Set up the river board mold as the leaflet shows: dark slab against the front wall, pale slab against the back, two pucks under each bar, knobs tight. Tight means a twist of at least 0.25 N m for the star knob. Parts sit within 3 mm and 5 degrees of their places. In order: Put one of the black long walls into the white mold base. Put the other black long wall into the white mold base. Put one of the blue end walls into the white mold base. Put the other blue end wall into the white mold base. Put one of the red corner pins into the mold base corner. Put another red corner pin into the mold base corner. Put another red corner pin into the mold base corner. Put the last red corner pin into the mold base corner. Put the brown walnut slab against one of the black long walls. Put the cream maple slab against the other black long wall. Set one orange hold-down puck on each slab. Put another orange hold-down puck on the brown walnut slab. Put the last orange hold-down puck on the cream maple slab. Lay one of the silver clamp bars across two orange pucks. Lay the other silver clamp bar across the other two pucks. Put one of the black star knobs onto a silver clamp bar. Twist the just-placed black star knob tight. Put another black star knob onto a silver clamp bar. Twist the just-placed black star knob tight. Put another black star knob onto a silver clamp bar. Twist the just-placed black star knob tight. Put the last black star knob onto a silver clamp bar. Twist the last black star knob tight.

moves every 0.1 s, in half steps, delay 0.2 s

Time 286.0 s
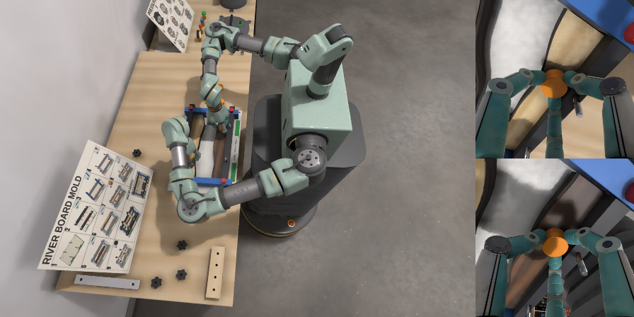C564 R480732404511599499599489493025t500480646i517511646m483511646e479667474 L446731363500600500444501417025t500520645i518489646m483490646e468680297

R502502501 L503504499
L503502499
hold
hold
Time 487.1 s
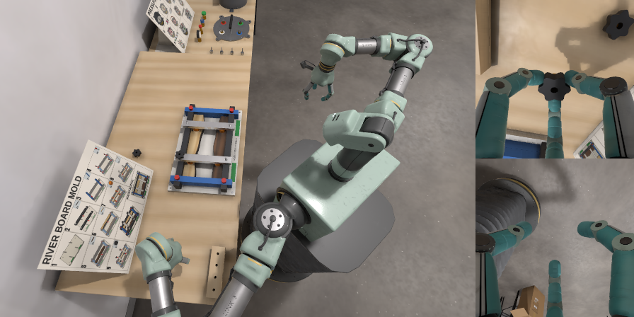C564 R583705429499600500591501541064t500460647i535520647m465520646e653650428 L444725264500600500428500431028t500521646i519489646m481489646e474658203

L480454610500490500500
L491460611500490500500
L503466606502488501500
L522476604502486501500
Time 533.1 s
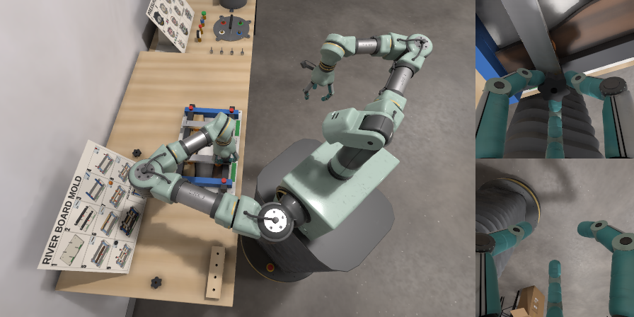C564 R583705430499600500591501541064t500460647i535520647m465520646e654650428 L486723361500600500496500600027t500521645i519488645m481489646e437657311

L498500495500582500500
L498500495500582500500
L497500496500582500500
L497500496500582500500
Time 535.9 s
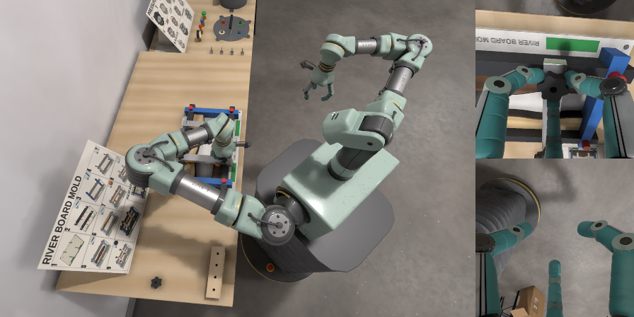C564 R583705429499600500591501541064t500460647i535520647m465520646e654650428 L486723360500600500550500413027t500521645i521490646m483488646e441639313

L503498499500512500500
L501498498500518500500t499472483i464521472m535520472
L501498498500518500500
L501498498500520500500
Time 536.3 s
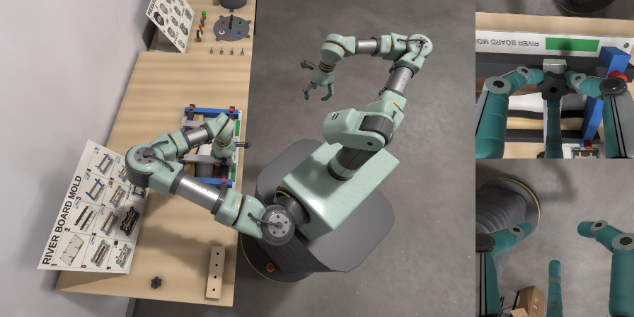C564 R583705429499600500591501541064t500460647i535520647m465520646e654650428 L486723360500600500548500412027t500520645i521489646m483488646e441639313

L503498499500520500500
L503498499500520500500
L501498498500520500500
L501498498500520500500i467524474m538517472
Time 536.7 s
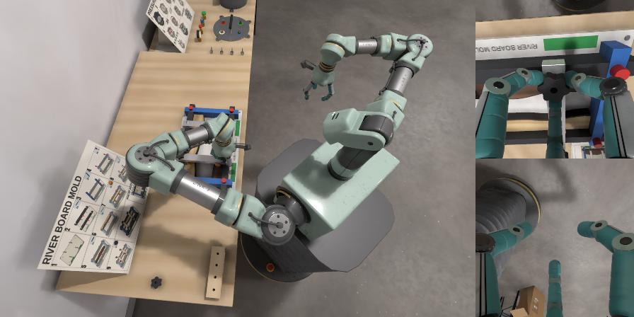C564 R583705429499600500591501541064t500460647i535520647m465520646e654650428 L486723360500600500537500407027t500521645i519488645m481490646e441638313

L501498498500522500500
L499498497500522500500i469525474m540515472
L499498497500522500500
L499498497500518500500
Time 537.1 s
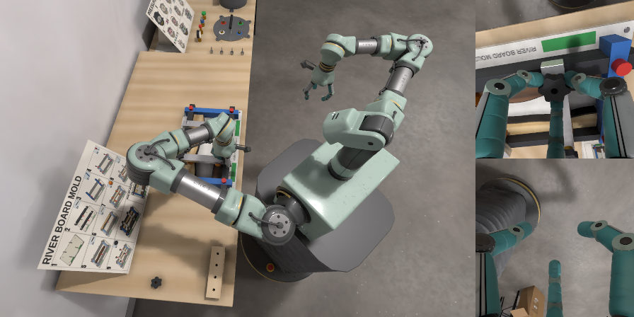C564 R583705430499600500591501541064t500460647i535520647m465520646e654650428 L486723360500600500526500404027t500521645i517486645m479492646e441638314

Lt499471482i470526474m541513471
L499498497501510498500
L499498497501508498500t499471482i471527474
L499498497501508498500
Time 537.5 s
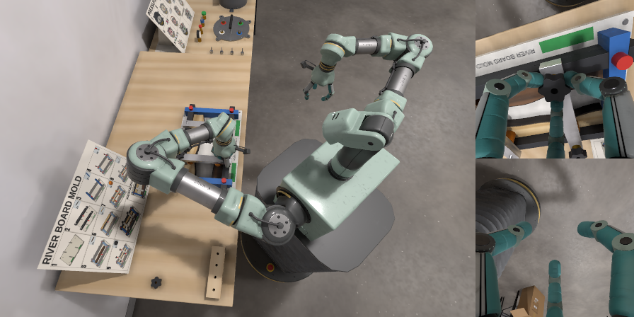C564 R583705429499600500591501541064t500460647i535520647m465520646e654650428 L486723360500600499518500402027t500520645i517486645m479492646e442637314

L499498497500508500500t499471483i471528474m542512471
L499498497502508501500
L501498498502510501500
L501498498500510500500
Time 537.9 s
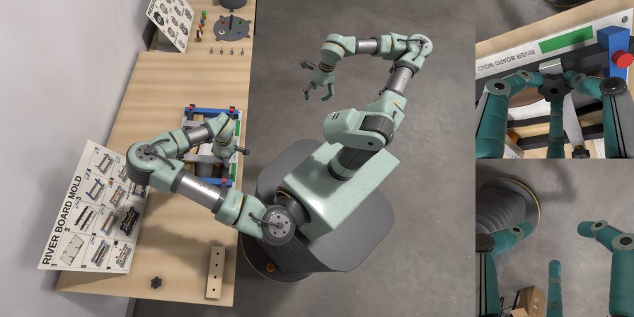C564 R583705429499600500591501541064t500460647i535520647m465520646e654650428 L486723360500600500515500401027t500520645i517486645m480491646e442637314

L501498498500510500500
L501498498500508500500t499471483i472529474m542511471
L501498498500508500500t499471483
L499498497501510498500t499471482m543511470
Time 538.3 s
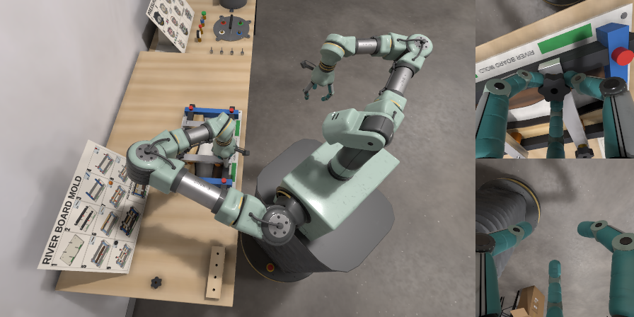C564 R583705429499600500591501541064t500460647i535520647m465520646e654650428 L486723360500600500511500401027t500520645i517487645m480491646e442637314

L501498498501510498500t499471482
L501498498501510498500t499471482m543511470
L501498498500510500500t499471482i472530473
L501498498500510500500t499471482m543510470
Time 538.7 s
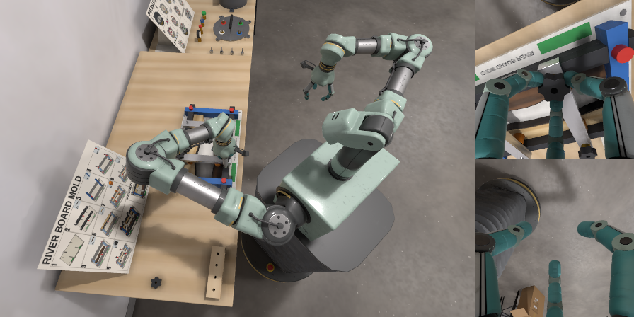C564 R583705429499600500591501541064t500460647i535520647m465520646e654650428 L486723360500600500507500400027t500520645i518487645m480491646e442636314

L501498498500508500500t499471482
L501498498500508500500t499471482
L501498498500500500500t499471482
Lt499471482
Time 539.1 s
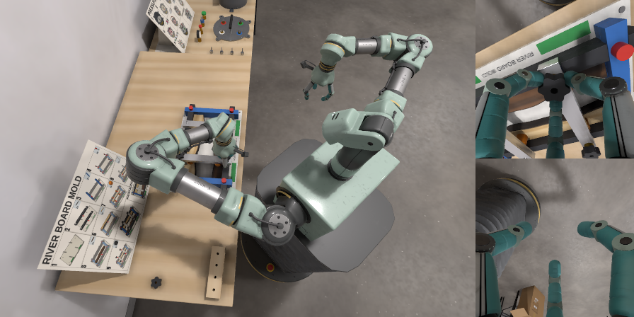C564 R583705429499600500591501541064t500460647i535520647m465520646e654650428 L486723360500600500503500400027t500521645i518487645m480490646e442636314

Lt498471482i472530473
Lt498471482
Lt498471482
Lt499475486i475527479m537510476
Lt499489495i488511493m516506492
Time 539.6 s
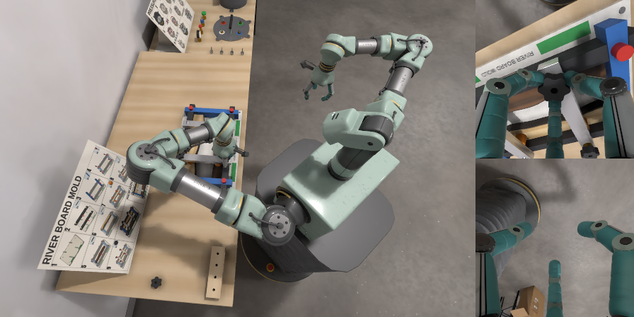C564 R583705429499600500591501541064t500460647i535520647m465520646e654650428 L486723360500600500505500400027t500521645i518488645m481489646e442636314

Lt500501500i500500501m500500501
Lt500502500i501499500m499499500
Lt500502500i503499500m499498500
Lt500502499i503499499m498498499
Lt500511500i510496500m491493499
Lt500511501m490494500
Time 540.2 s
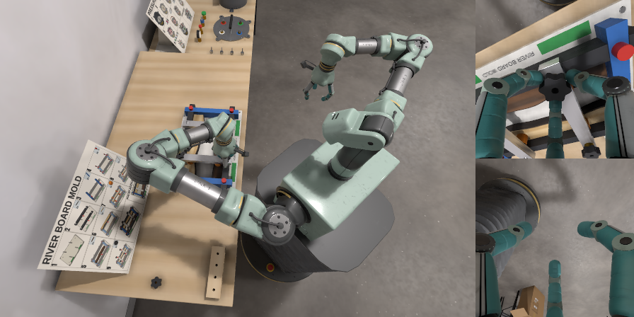C564 R583705430499600500591501541064t500460647i535520647m465520646e654650428 L486723360500600500504500400033t500524646i520486646m478488647e442636314

L500498496i508497501m493495500
Lm497498501
hold
hold
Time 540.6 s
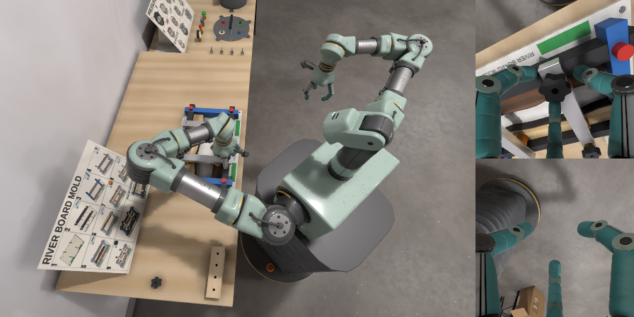C564 R583705430499600500591501541064t500460647i535520647m465520646e654650428 L486723360500600500503500400054t500535646i530482646m469482646e442636314

hold
hold
L499498497
L499500497
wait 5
L500492496500496500500
L502482496500492500500
L501466498501484498500
L501454498501480498500
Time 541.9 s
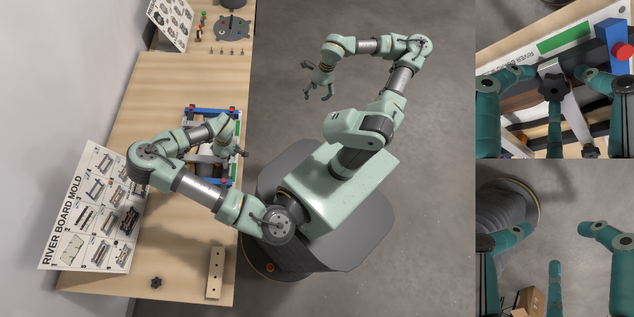C564 R583705430499600500591501541064t500460647i535520647m465520646e654650428 L486723360500600500504500400055t500535647i531482646m469482647e442636314

L493448492501472498500
L483450484500466500500
L469462470500460500500
L455476456500456500500
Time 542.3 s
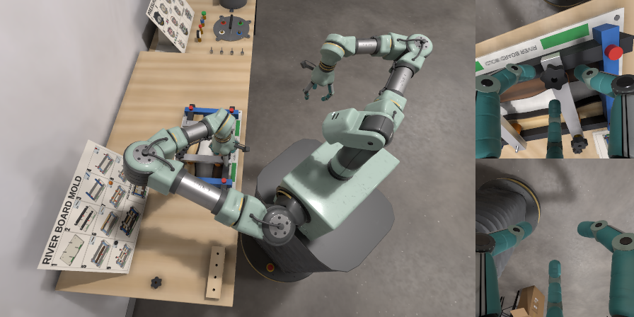C564 R583705430499600500591501541064t500460647i535520647m465520646e654650428 L486716360501600500517500401055t500535647i531482646m469482647e442633312

L446488444500454500500
L442494438500452500500
L442498438500452500500
L444498439500452500500
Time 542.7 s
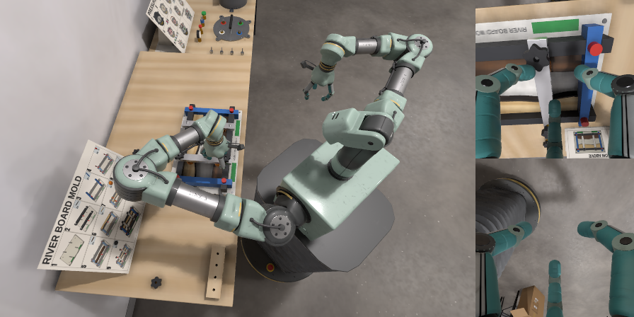C564 R583705429499600500591501541064t500460647i535520647m465520646e654650428 L479712353501600500541500409055t500535647i531482646m469482647e439631301

L443498440499452502500
L442498442499452502500
L440498439499452502500
L439498436500452500500
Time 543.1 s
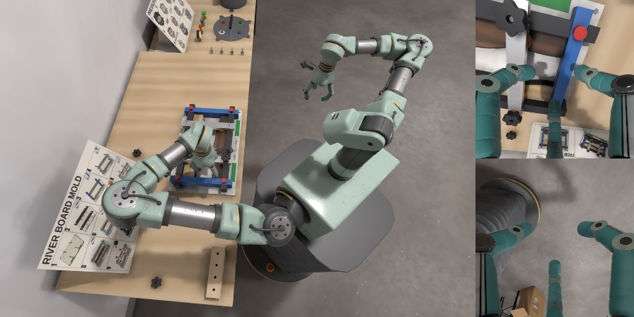C564 R583705429499600500591501541064t500460647i535520647m465520646e654650428 L469712343500600500564500423055t500535647i531482646m469482647e436634286

L444500427500452500500
L451500422500452500500
L456504416500452500500
L458504417499452502500
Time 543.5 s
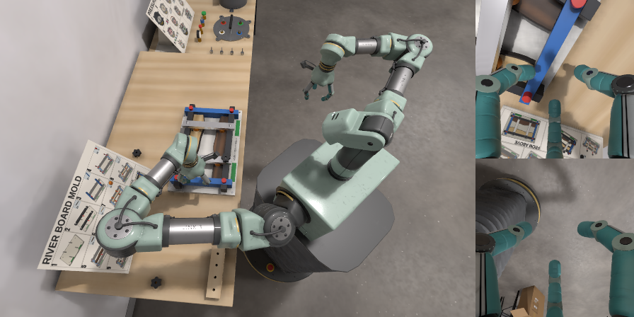C564 R583705429499600500591501541064t500460647i535520647m465520646e654650428 L459713333501600501583500444055t500535647i531482646m469482647e436637270

L458502417499452502500
L455498419499452502500
L455496419500452500500
L453498418500452500500
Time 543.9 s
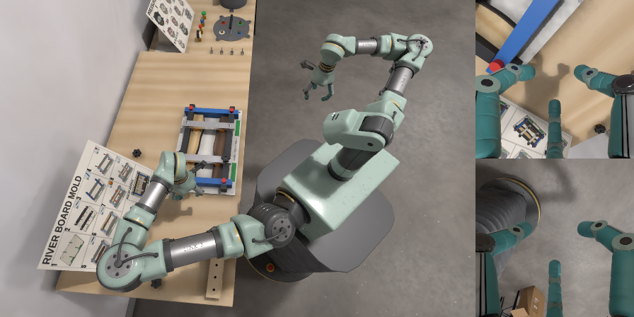C564 R583705429499600500591501541064t500460647i535520647m465520646e654650428 L452713319500600501595500469055t500535647i531482646m469482647e438643253

L453500418500452500500
L451502417499452502500
L452502416497452501500
L454504417497452501500
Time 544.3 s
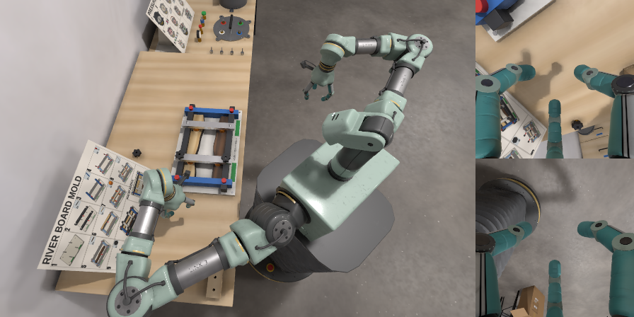C564 R583705429499600500591501541064t500460647i535520647m465520646e654650428 L444713306500600501600500496055t500535647i531482646m469482647e443652237

L459508415498452499500
L465512411500452500500
L472516408499452502500
L477522406499452502500
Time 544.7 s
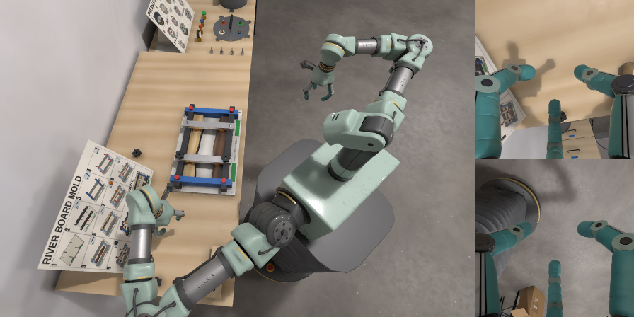C564 R583705429499600500591501541064t500460647i535520647m465520646e654650428 L436715293500600501597500524055t500536647i531482646m469482647e450662225

L480524406497454501500
L483524405498454499500
L482524402497452501500
L484526403499452502500
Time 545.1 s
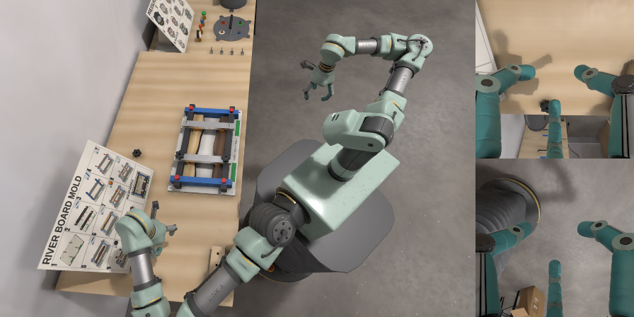C564 R583705429499600500591501541064t500460647i535520647m465520646e654650428 L431718277500600501587500549055t500536647i531482646m469482647e460672215

L485524404499452502500
L486522407500452500500e555512464
L486522407500452500500
L486524407500452500500
